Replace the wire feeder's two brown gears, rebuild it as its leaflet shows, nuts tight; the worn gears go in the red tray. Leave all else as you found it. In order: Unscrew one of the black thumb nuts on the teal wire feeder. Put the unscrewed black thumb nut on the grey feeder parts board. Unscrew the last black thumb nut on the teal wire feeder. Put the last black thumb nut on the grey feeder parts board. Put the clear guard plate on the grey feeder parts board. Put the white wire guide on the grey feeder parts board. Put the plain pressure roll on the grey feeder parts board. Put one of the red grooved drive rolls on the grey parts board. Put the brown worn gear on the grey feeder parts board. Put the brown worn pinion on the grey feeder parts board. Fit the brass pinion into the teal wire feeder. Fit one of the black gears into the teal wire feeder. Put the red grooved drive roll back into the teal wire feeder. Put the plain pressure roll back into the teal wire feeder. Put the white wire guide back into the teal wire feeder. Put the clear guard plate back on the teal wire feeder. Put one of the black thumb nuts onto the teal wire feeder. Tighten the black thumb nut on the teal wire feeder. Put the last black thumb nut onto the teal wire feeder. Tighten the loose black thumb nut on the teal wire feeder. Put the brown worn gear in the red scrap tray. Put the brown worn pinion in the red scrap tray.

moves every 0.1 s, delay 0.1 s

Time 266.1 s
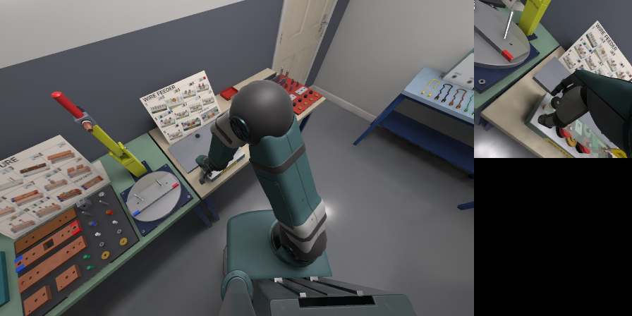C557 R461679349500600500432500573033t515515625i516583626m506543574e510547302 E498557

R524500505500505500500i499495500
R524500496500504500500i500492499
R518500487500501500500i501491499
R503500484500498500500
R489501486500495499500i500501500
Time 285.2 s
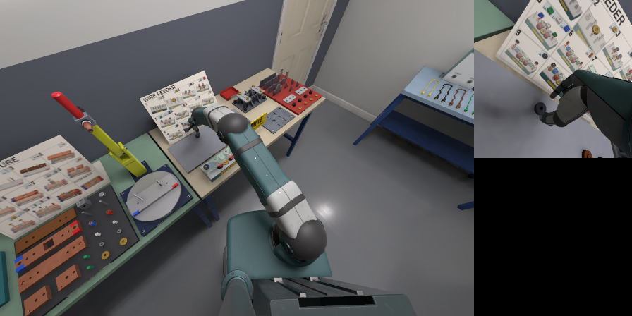C557 R437689421501600499445501584023t515520624i515573625m506543574e498591335 E498557

R501507500
hold
R500500500
hold
R500500500
R500504500
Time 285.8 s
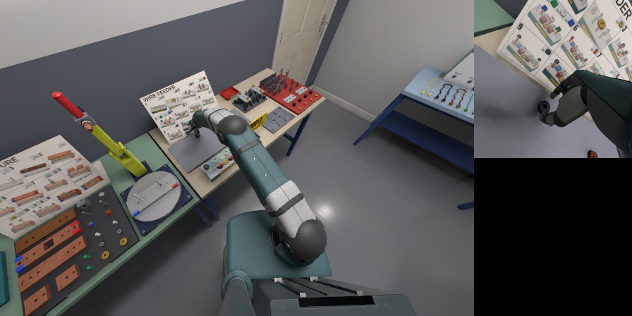C557 R437692422500600500445500584023t515520624i515573625m506543574e497594336 E498557

R500509500
R500510500
R500508500
R500505500
hold
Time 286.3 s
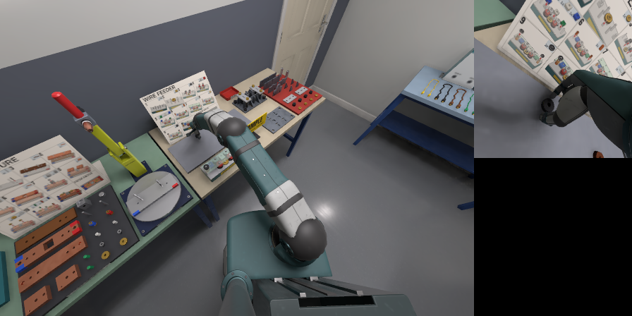C557 R437696422500600500445500584023t515520624i515573625m506543574e497596337 E498557

hold
Rt500505500i500495500
hold
Ri500495500
Rt500504500i500495500
Rt500504500i500495500
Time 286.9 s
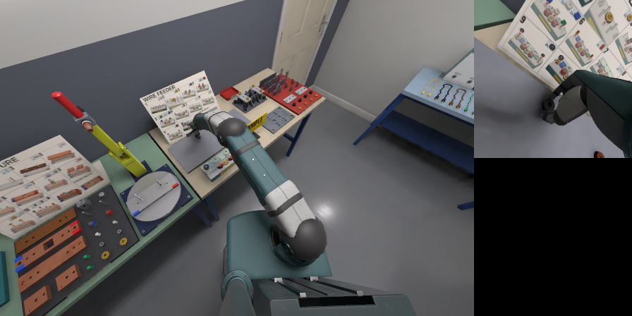C557 R437696422500600500445500584016t515524624i515568625m506543574e497597337 E498557

Rt500499500i500495500
Rt500503499i500496499
Rt501509498i501492498m500500497
Rt501515496i501489496
Rm500500497
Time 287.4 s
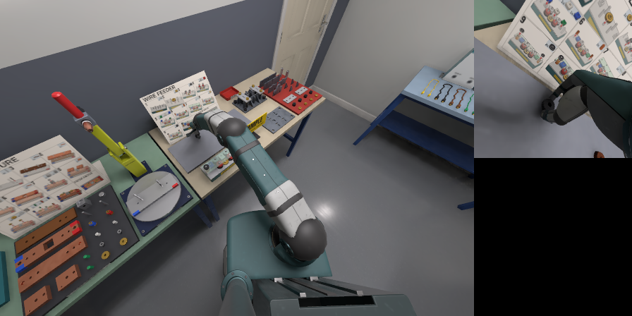C557 R437696422500600500445500584013t515526624i515565625m507543572e497597337 E498557

Rt501514497i502488497m500500497
Ri502487497m500500497
Rm500500497
R500499500m500500497
R500496500
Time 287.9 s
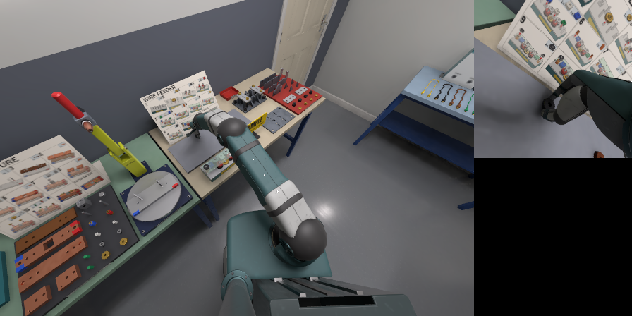C557 R437696422500600500445500584012t515527624i515566625m507543568e497597337 E498557

R500491500m500500497
R501483499
R501475499m500500497
R502465499
R505460498500501500500
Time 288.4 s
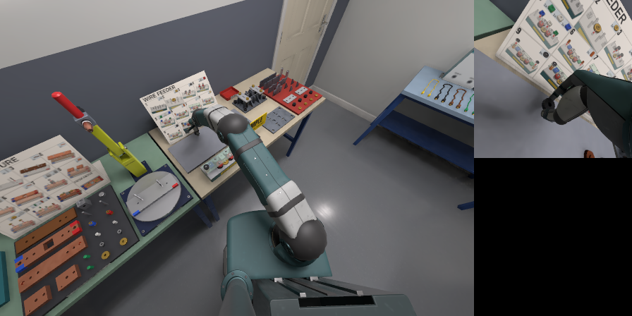C557 R437687421500600500445500584012t515527624i515566626m507544564e498592335 E498557

R512464495t500512497m500502499
R520472491499502500500
R529481486499503500500
R536488483500503500500
R542494480500504500500
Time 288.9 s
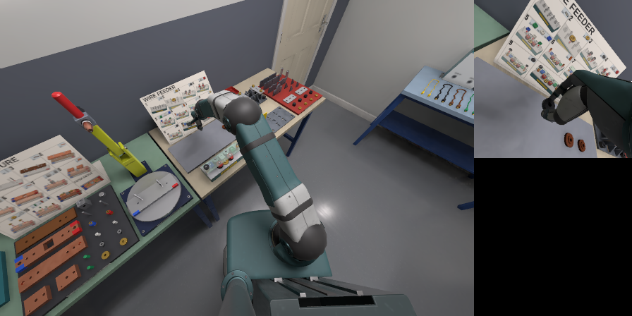C557 R449671415499600501449499586013t515527624i515566626m507545562e506570329 E498557

R546498478499505499500
R547500478499505499500
R547501478499505499500
R547501478499506500500
R547500479499506500500
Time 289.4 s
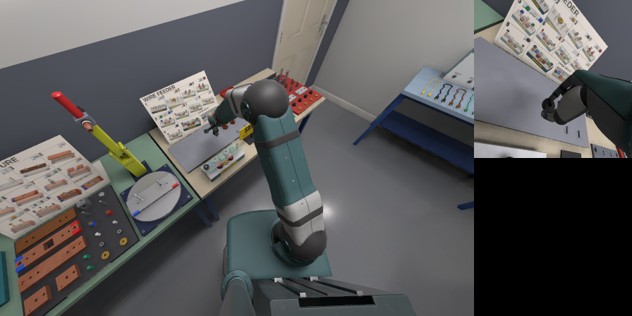C557 R474671403499600500458500591013t515527624i515566625m507545563e517556321 E498557

R547500479500506500500
R546501479500507500500
R542502481499506499500
R535504485499505499500
R524506491499504499500
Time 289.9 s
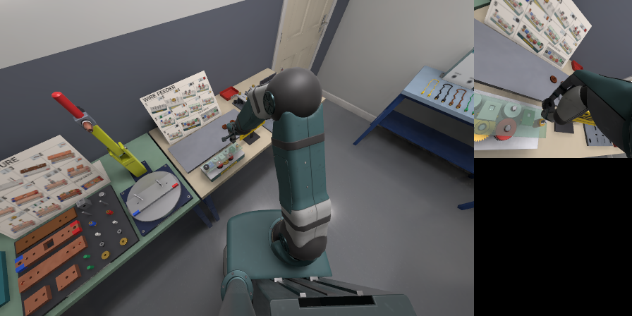C557 R497672392500600500469500595013t515527624i515566626m507545563e526548316 E498557

R514506495
R507504498500501500500
hold
hold
hold
hold
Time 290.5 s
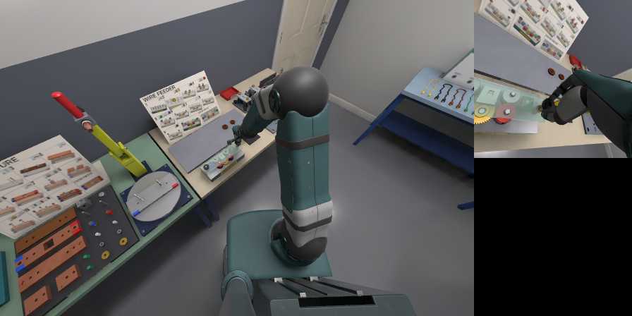C557 R500673390500600500471500596013t515527624i515566626m507545563e527548316 E498557

R499501501
R498502502
R499503501
R500504500
R500505500
R500506500
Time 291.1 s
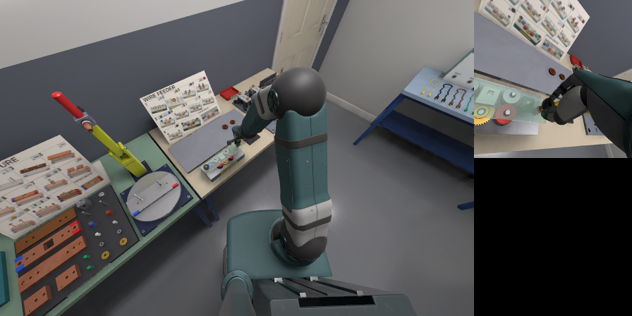C557 R500675391500600500471500596013t515527624i515566626m507545563e527549317 E498557

R500507500
R500506500
R500503500
hold
hold
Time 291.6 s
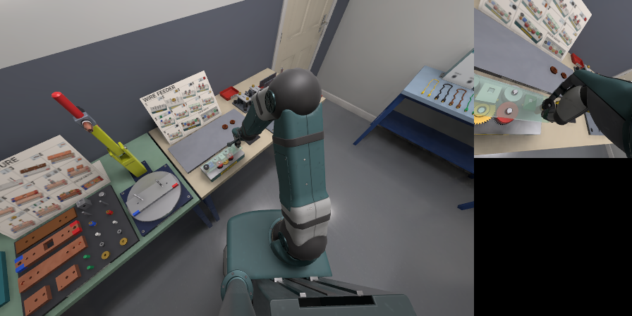C557 R500678391500600500471500596015t514526624i515566626m507545563e526551319 E498557

Rt500507498i501493498
Rt501500500i500500501
Rt500498500i500502500
Rt500496500i500504500
Rt500490500i500511499m500500502
Rt500488500i500513500m500499506
Rt500493500i500509500
Ri500503500m499500506
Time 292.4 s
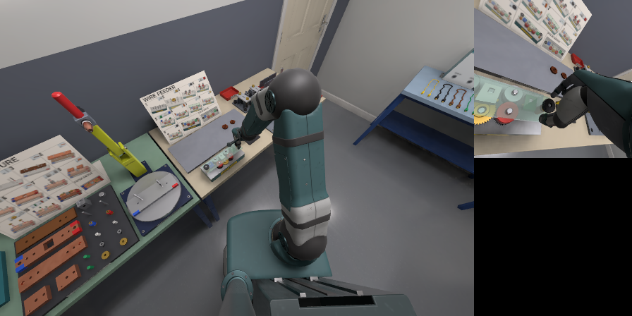C557 R500678391500600500471500596032t514514624i515579626m507544567e526551319 E498557

Rt501500500m499500505
Rm500499505
hold
hold
R502501496m500500501
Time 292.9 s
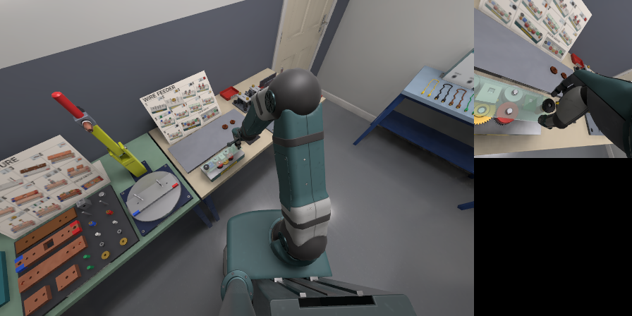C557 R500678391500600500471500596032t515514624i515579626m506543574e526551319 E498557

R503501492
R504501490
R505500491
R513500492500502499500
R521501491499503499500
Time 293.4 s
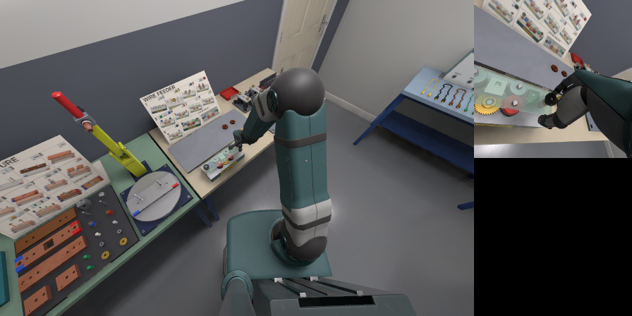C557 R503678387500600500472500596034t515514624i515584626m506544574e528549317 E498557

R519501485499503500500i500494500
R510500481i501493500
R496499485500498500500i501495500
R484500493500496500500i501499500
R477500499500494500500i501502500
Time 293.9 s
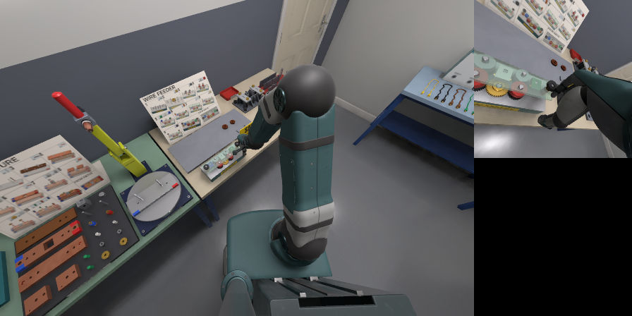C557 R506678380500600500472500596030t515514624i514576625m506544574e529547315 E498557

R472501505500494500500
R477501514i500510501
R489501520i500511500
R505500516500502500500i500504500
R517500508500504500500i499500500
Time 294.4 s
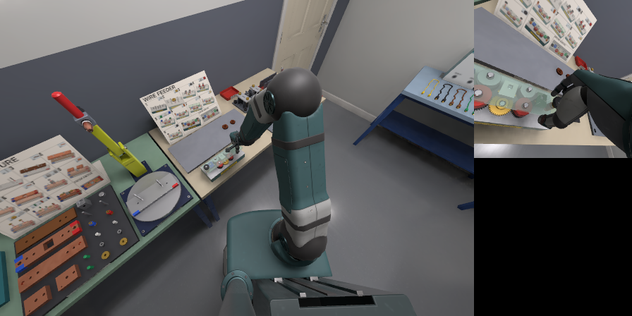C557 R499678386500600500468500595033t515514624i516582625m506544574e526550317 E498557

R522500501500505500500i500498500
R524500495500505500500i499495500
R520500486i499492500
R511500480i500491500
R497500485500498500500i501493500
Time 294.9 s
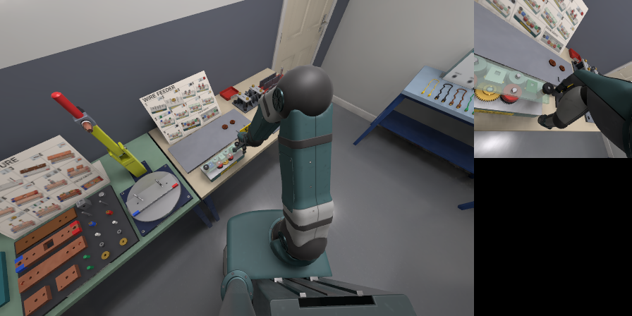C557 R507678383500600500474500597033t515514624i514580625m506544574e529548316 E498557

R485500493500496500500i501498500
R477500499499495500500i501502500
R472500504500494500500i501507500
R477501513500496500500i500511501
R489502520i500512501
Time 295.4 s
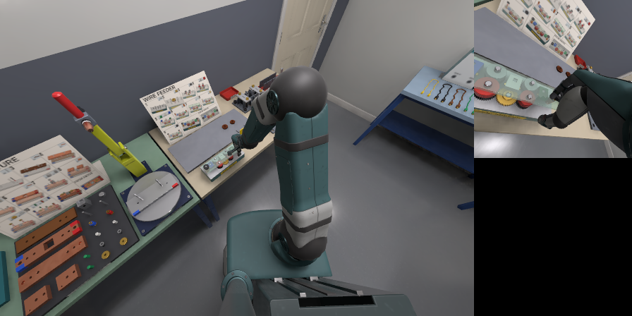C557 R499678381500600500467500594030t515514624i516575625m506544574e526548315 E498557

R505500516500502500500i500505500
R517499508500504500500i500499500
R522499501500505500500
R524500495500505500500i499495500
R520501486500504500500i499492500
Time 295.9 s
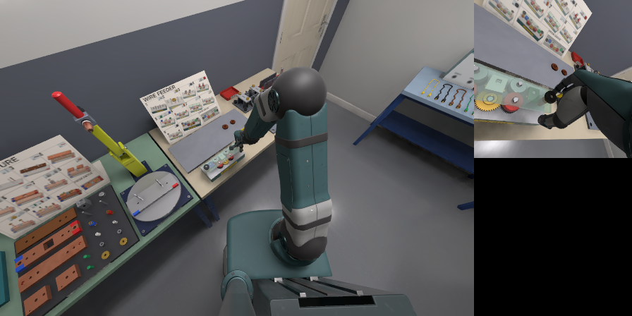C557 R506678386500600500473500596035t515514624i515586625m506544574e529549317 E498557

R511500480500501500500i500491500
R497500484500498500500i501493500
R485500492500496500500i501498500
R477500499500494500500i501502500
R472501505500494500500i501506500
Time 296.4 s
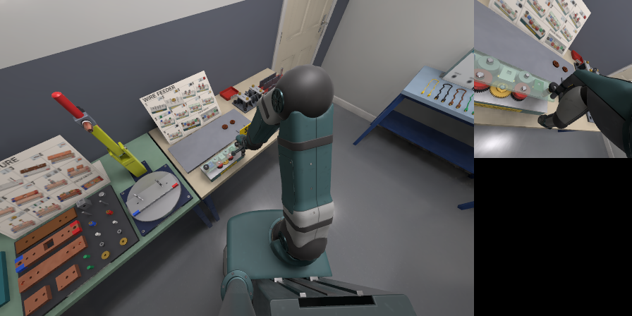C557 R504678379500600500471500596028t515514624i515572625m506544574e528547315 E498557

R477501514i500511501
R489501520i499511501
R505500516500502500500i500504500
R515499508500504500500i500499500
R512499503
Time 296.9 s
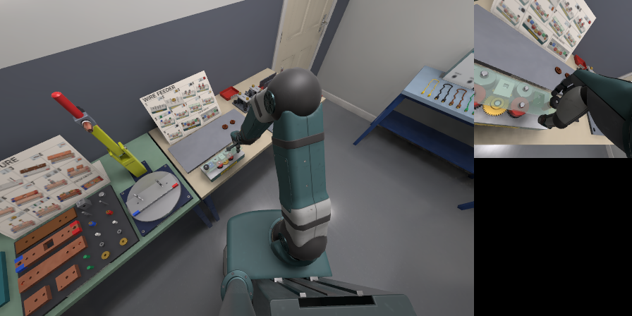C557 R499679386500600500469500595033t515514624i515582626m506544574e525550317 E498557

R505500501500501500500i499496500
hold
Ri499494499
hold
Ri500493499
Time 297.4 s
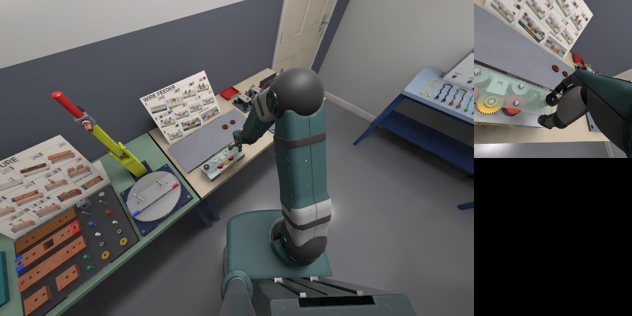C557 R501679387500600500470500595034t515514624i515582625m506544574e527550317 E498557

Ri500493500
Ri500493500
R507500498500501500500i500492500
R517500495500503500500
R522500489500504500500i500491500
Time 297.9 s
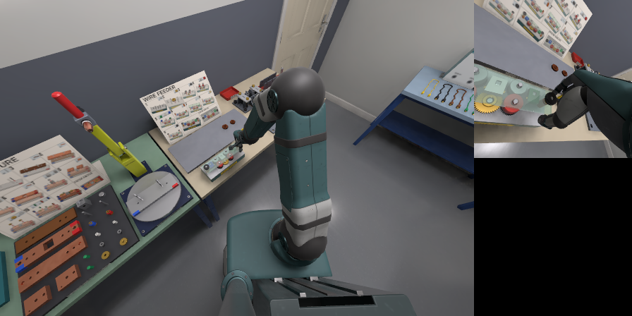C557 R504678386500600500472500596034t515514624i515583625m506544574e528549317 E498557

R517500482i501490499
R504500481500500500500i501492499
R491501488499497500500i500502500
R481500495499495500500i500505501
R475500500500494500500i500506501
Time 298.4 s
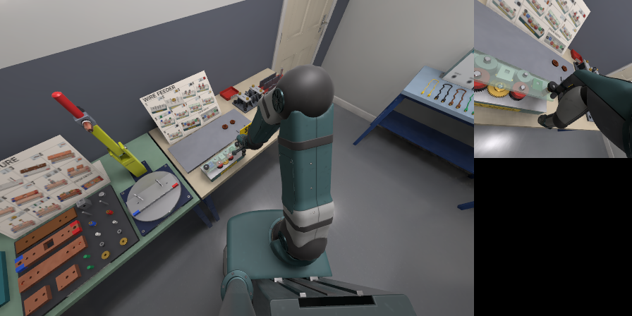C557 R504679379500600499471501596028t515514624i515571625m506544574e528547315 E498557

R475501508500495500500i501510501
R482501518i500512501
R496501520500501500500i500511500
R510500513500503500500i500502500
R519499505500505500500i500498500
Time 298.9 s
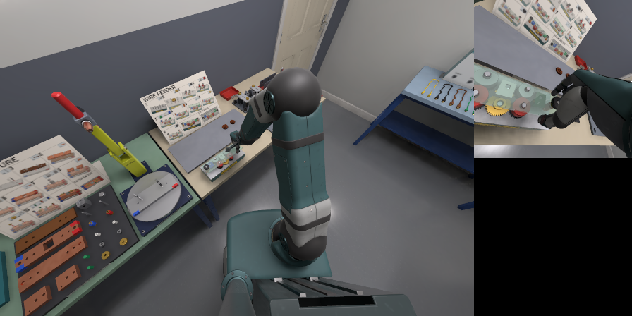C557 R499679386500600499468501595033t515514624i516583625m506544574e525550317 E498557

R524499499500506500500
R523501491500504500500i499494500
R517501483500502500500i499492500
R505500481500500500500i500492499
R491500487500497500500
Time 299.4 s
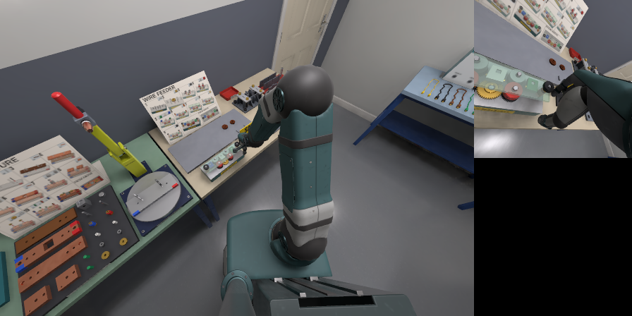C557 R508679382500600500474500597032t515514624i515579626m506544574e529548316 E498557

R481500495500495500500i500501500
R475500501500494500500i501504501
R474500509500495500500i501509501
R481501518i501512501
R495501519500500500500i500512501
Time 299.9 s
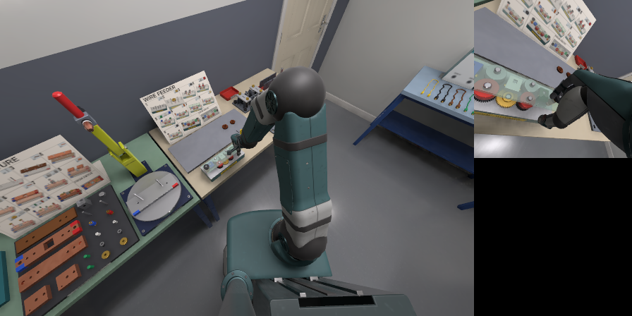C557 R498679383500600500467500594032t515514624i516579625m506544574e526549316 E498557

R510500513500503500500i500502500
R520500505500505500500i499498500
R524500499500505500500i499497500
R523500491500504500500i499494500
R517500483500503500500i500492500
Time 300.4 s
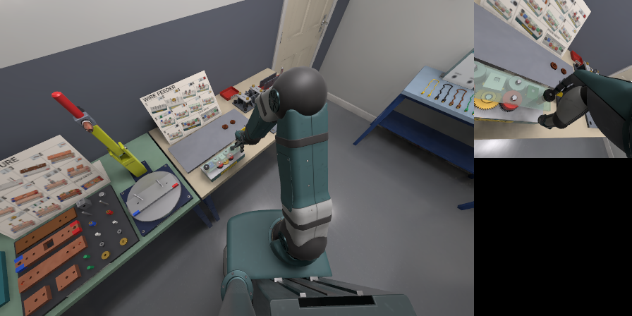C557 R506679385500600500474500596034t515514624i514584626m506544574e529549317 E498557

R505500482500500500500i501492499
R491500488500497500500
R481500495500495500500i500501500
R474500500500494500500
R474501508500495500500i501509501
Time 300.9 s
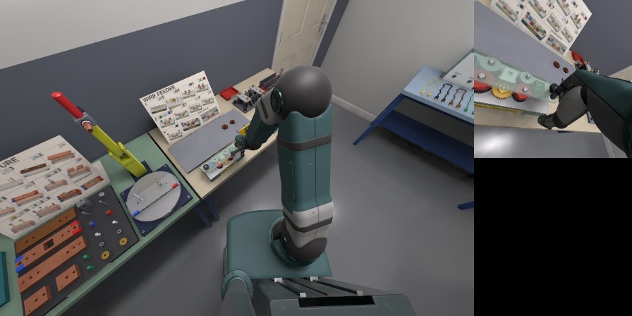C557 R503679380500600500470500595028t515514624i515571624m506544574e527548315 E498557

R482501518i500511501
R496501520499500500500i500511501
R510500513500503500500i500503500
R519500505500505500500i500498500
R524500499500505500500
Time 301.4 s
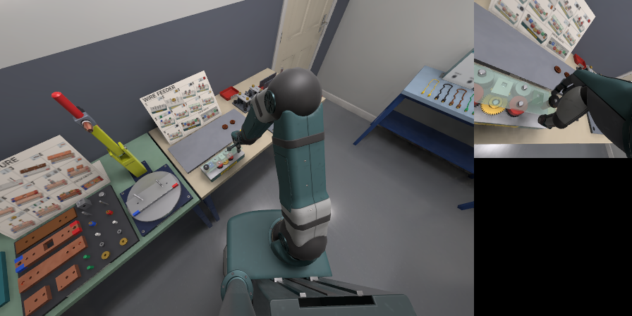C557 R502679387500600500471500596034t515514624i516584625m506544574e527550318 E498557

R523500491500504500500i499494500
R517500482i499492500
R505500481i500492500
R491500488500497500500
R481500496500495500500i500501500
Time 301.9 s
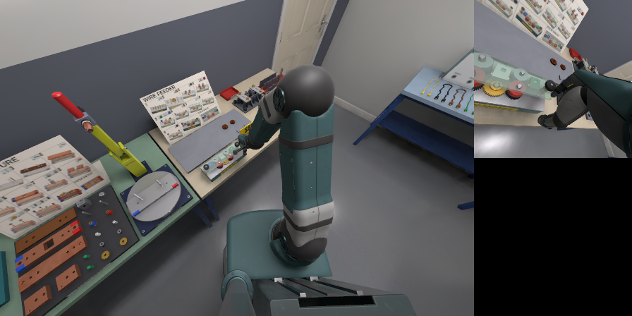C557 R507679380500600500473500596031t515514624i515577625m506544574e529548316 E498557

R474500501500494500500
R474501508500495500500i501509501
R481502517i501512501
R495501520499500500500i500512500
R510500513500503500500i500503500
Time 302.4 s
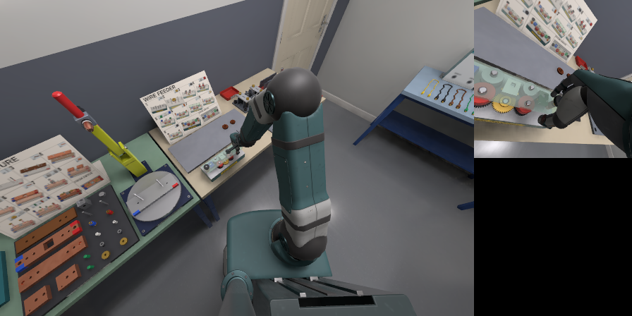C557 R498679384500600500467500594032t515514624i516580626m506544574e525549316 E498557

R515499506500504500500i500498500
R509499503
Ri499495500
Ri499495500
R501500499i499494500
R506500498500501500500
